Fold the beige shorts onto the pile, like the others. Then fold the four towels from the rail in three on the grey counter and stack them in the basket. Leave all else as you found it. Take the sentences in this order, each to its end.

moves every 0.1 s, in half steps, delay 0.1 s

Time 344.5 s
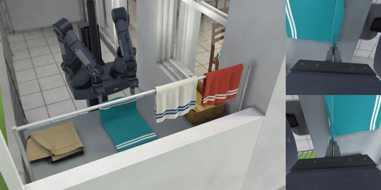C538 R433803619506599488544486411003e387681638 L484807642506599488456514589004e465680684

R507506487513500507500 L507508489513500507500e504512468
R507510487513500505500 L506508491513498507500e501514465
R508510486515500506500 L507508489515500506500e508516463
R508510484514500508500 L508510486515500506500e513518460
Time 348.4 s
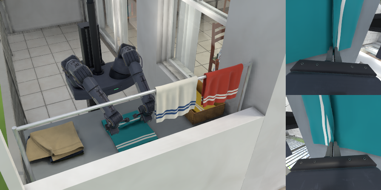C538 R449835588477585547538553424003e416732596 L499835617477585548462447576004e484728636

R499496502498500499522 L499494502496500499521
R499494502496500499500 L499494502494500498500
R499494502497500497527 L498494501494502498535
R501494502495500497500 L498492501496502499500
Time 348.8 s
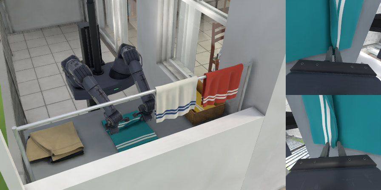C538 R449834588478586545538550423039e416730597 L499834617478587544462450578020e483725637

R501494502495500497511 L498492501496500499530
R501494502 L499494502496500499500
R499494502496500499500 L499494502497500497500
hold
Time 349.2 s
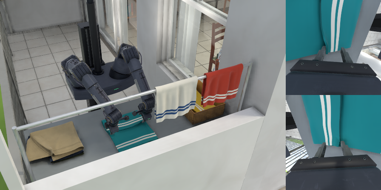C538 R450833588479588543539547421050e415728597 L499833617479588542461453579050e483723638

L499498502498500499500
hold
hold
R501492502491500496505e489486501 L498492499493500496504
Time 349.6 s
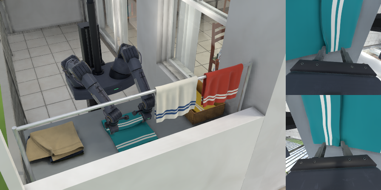C538 R450833588479588542539547421050e415727598 L499833617479588542461453579050e483723638

R504486501484500492504 L497486495484500492503
R504480501478500488500 L497480495476500488500
R506480502474500487500 L497480495476500488505
R506478502476500488500 L498480493476500490500
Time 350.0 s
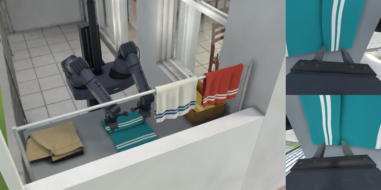C538 R451829588486595528542531415054e412718601 L499829615486595528458469585054e479714643

R506482502480500491500 L500482494480500491500
R502490501487500495500 L499488498
R499496502497500497504 L498496499497500497500
hold
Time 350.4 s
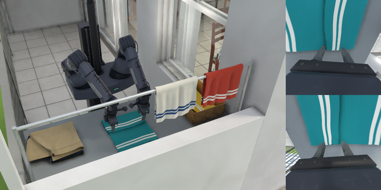C538 R451827588491598519543521412054e410712604 L498827614491598519457479588055e477709646

R499498502500500500500
R499498502500500500497
R499498502
L499498502
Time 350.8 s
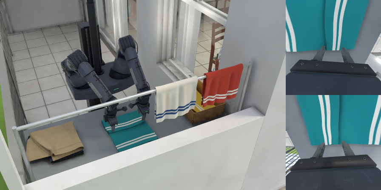C538 R451827588491598519543521412058e410712604 L498827614491598519457479588055e477709646

hold
hold
R505496489498500499500 L507496489498500499497
R512494476496500499495 L515494475496500499494e500510492
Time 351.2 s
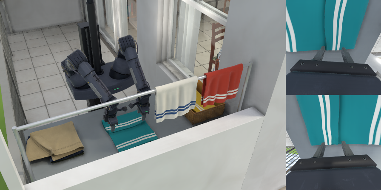C538 R452827587492598519543520412055e410712604 L499827613491598518457479588055e478709646

R517494467494500498500 L519492468494500498500
R518494463494500498496 L518492463495500497497
R518492461494500498500 L521492460495500497500
R518494461492500498497 L523494459493500496496
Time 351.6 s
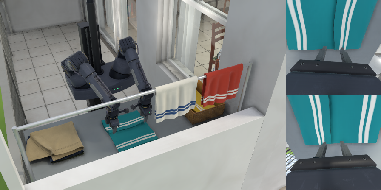C538 R455826580492598515544517412046e412714604 L503826606493599515456483588046e478711644

R522496456493500496500 L526496457492500498500
R522496456493498496496 L526496455492500498496
R522496456493500496500 L524498455493500496500
R522498454493500496496 L525498453493500496497
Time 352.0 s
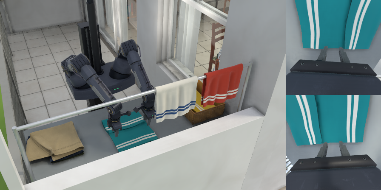C538 R460825571495599510544512411039e414717602 L509825596495599510456488589038e481714642

R520500454492500498500 L526498455493500496500e508530484
R520500454490500497500 L529500454491500496500e508532484
R522506454491500496500 L529508452491500496500
R520514454491500496497 L531512454491498496496
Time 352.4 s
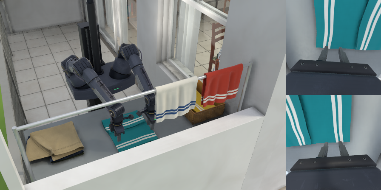C538 R465826559497600504544505411035e417724600 L515826585498600504456495590035e484722638

R519520458493500496500 L527518460493498496500
R515522465495500497500 L522522464494500498500
R510524476 L515526475496502499500
R506528483 L508528484
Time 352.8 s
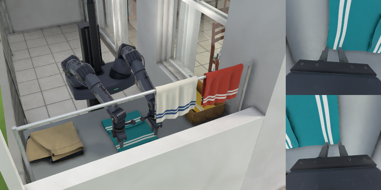C538 R469830551499600501544501410032e420731599 L520830577499600501455499589031e487729636

R504532491498500499500 L504530491
R502532494 L503530495
R501518498 L501518498
R500504500 L500506500
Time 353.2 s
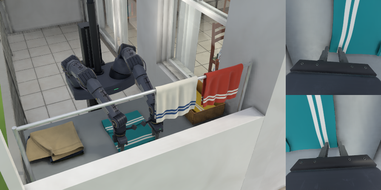C538 R470837549499600500544500410032e422738597 L521837575500600500456500590031e489736634

hold
hold
R499500502
R499506502 L499504502
R499510502 L499508502
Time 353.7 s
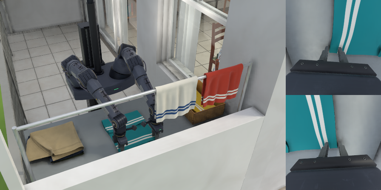C538 R470838549500600500544500410032e422739597 L521837575500600500456500590031e489737634

R499510502 L499506504
R497508503500500500497 L497502503
R497506503500500500509 L498500501
R499506504500500500490 L499502502500500500492
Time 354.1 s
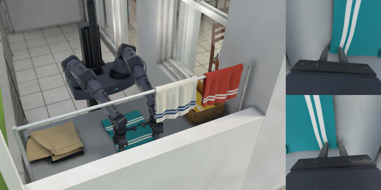C538 R470839549500600500544500410029e422740597 L521838575500600500456500590031e489737633

R499506502 L499502502
L499502502500500500492
L499504502
R499504502
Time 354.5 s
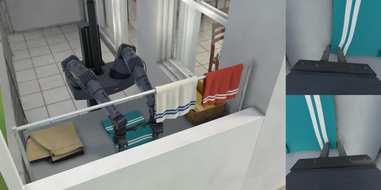C538 R470839549499600500544501410023e422740597 L521839575500600500456500590024e490738633

hold
R498506501498500499492 L499504502498500499490
L499504502498500499490
L499502502500500500490
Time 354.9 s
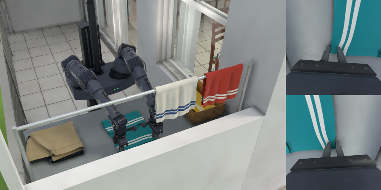C538 R470839549500600500544500410016e422740597 L521839575500600500456500590024e490737633

R498504501
L499504502
hold
R498506501500500500492 L499504502501500498494
hold
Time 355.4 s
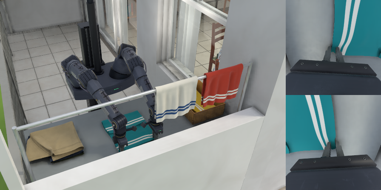C538 R470839549500600500544500410016e422740597 L521839575500600500456500590015e489738633

hold
hold
hold
hold
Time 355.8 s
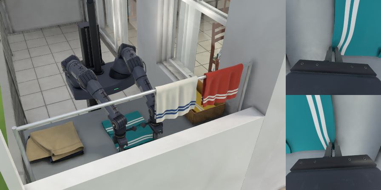C538 R470839549500600500544500410007e422740597 L521839575500600500456500590008e489738633

L499502502498500499495
R498504501
L499504502
hold
hold
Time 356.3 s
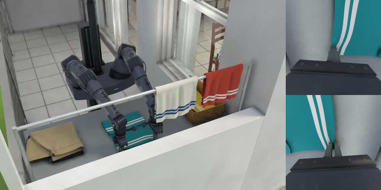C538 R470839549500600500544500410007e422740597 L521839575500600500456500590000e489737633

hold
R498506501
hold
hold
R498504501
hold
R498506501
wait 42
R498504501
R498502501 L499502502502498501500
R497498503 L499498504
R497494503500500500495 L499494504
R497488505 L498486506
R496482507 L498480506
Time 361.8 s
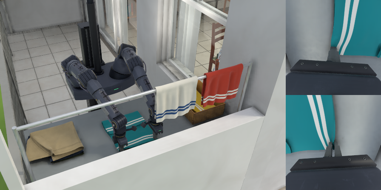C538 R470838549500600500544500410007e422738597 L521838575500600501455499589000e489736634

R496476507 L497476505
R498480508 L497480505
R499486504 L497488503
hold
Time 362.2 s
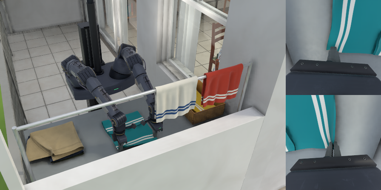C538 R469834550500600500544500410004e421735598 L521834576500600500455500589000e488733634

L499498502
hold
L499498502500500500518
L496498499
L493500496498502499537
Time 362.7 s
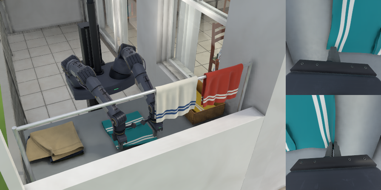C538 R469834550500600500544500410004e421735598 L521834576500600501455499589000e488733634

L491500496
L492500498
L496504501
L498510501
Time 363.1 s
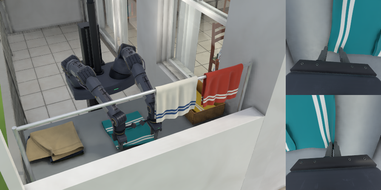C538 R469834550500600500544500410004e421735598 L519834575500600500456500590037e488733634

L499514502
L499514502
L499508502
hold
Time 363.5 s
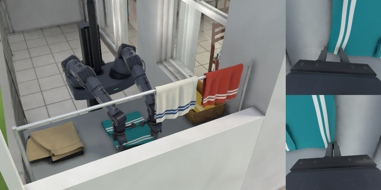C538 R469834550500600500544500410004e421735598 L519837575500600500456500590037e488735634

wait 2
L499504502
L499508502
L499504502
hold
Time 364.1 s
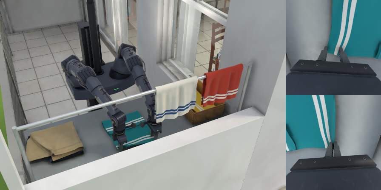C538 R469834550500600500544500410004e421735598 L519838575500600500456500590037e488736633

L499500502
L499502502500500500494
hold
L499502502500500500494
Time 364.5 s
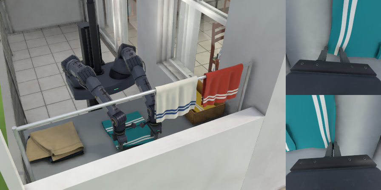C538 R469834550500600500544500410004e421735598 L519839575500600500456500590037e488737633

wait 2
L499502502
hold
L499504502
hold
L499502504500500500497
L499502502500500500490
L499504502500500500490
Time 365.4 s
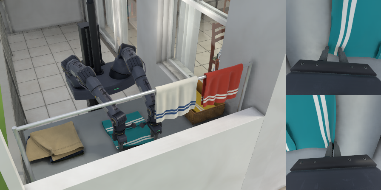C538 R469834550500600500544500410004e421735598 L519839575500600500456500590031e488737633

L499502504498500499490
L499502504498500499509
hold
hold
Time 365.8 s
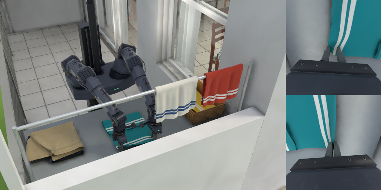C538 R469834550500600500544500410004e421735598 L519839574500600500456500590022e488737633

hold
hold
L499504504500500500494
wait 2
L499502504
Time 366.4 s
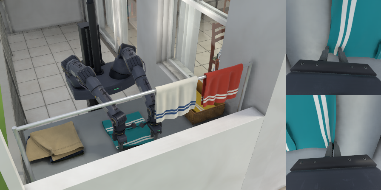C538 R469834550500600500544500410004e421735598 L519839574500600500456500590026e488737633

hold
hold
L499504502500500500493
hold
L499502502500500500493
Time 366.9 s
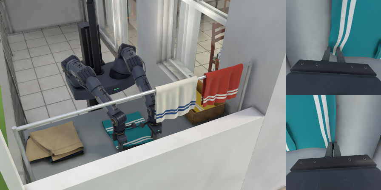C538 R469834550500600500544500410004e421735598 L519839575500600500456500590019e488737633

hold
L499504504500500500496
hold
hold
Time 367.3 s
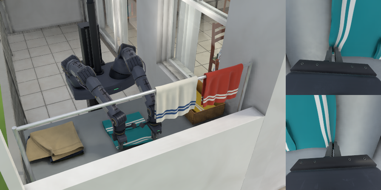C538 R469834550500600500544500410004e421735598 L519839574500600500456500590008e488737633

hold
L499502504
hold
L499504504
hold
hold
hold
hold
hold
hold
L499502504
hold
hold
L501504504
hold
hold
hold
hold
hold
L499502504
hold
L499504504
hold
hold
hold
hold
hold
hold
hold
L501502504
hold
L499504504
hold
hold
hold
hold
hold
hold
hold
hold
hold
hold
L501502504
hold
L499504504
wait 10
L498498506
R497494503 L498492506
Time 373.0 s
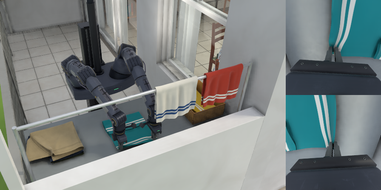C538 R469834550500600500544500410004e421735598 L519839574500600500456500590008e488736633

R497490505 L498484508500500500495
R498486506498498499500 L498476508
R496484507 L496470507
R496482509 L496468509
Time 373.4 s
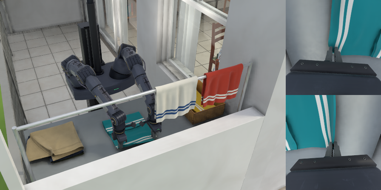C538 R469832551500600499545499411004e420732598 L519835575500600500456500590003e488732635

R496482509 L496468509
R496482507 L496472509
R497488505 L496480507
hold
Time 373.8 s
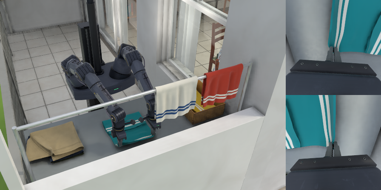C538 R468828552500600499545499411004e419729599 L518829577500600500456500590003e487727636

hold
hold
R496488509 L498488508
R494476517498500499500 L494476515498498499500
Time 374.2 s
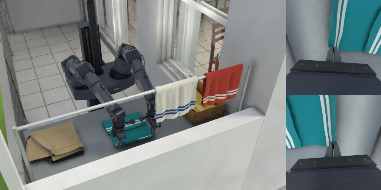C538 R468828553500600500545500411004e419728599 L518828577500600500456500590003e487726637

R491470520496500499500 L491470518497498497500
R490472522494500498500 L491470520495500497500
R488472522495502497500 L491470520
R488472524 L488470522496500499500
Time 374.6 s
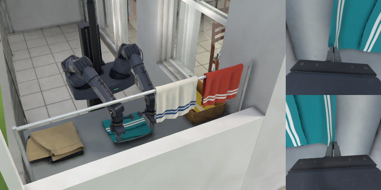C538 R466822557502600496544496411004e416719603 L516822581501600497455504589003e484718641

R487472528496500499500 L487472526495500497500
R486474529494500498500 L487474528495500497500
R486480531495500497500 L486480529495500497500e481470518
R485486533495500497500 L486486531495500497500
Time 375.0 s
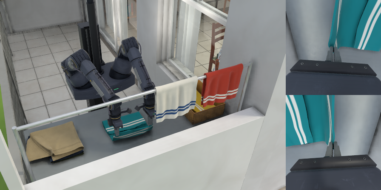C538 R464817562503600493544492411004e414712606 L513817586503600493455508589003e482711645

R483490535494500498500 L485492533495500497500
R482494537492500498500 L485494535495500497500
R481496541493500496500 L482496539495500497500
R479496542495500497500 L479496540492500498500
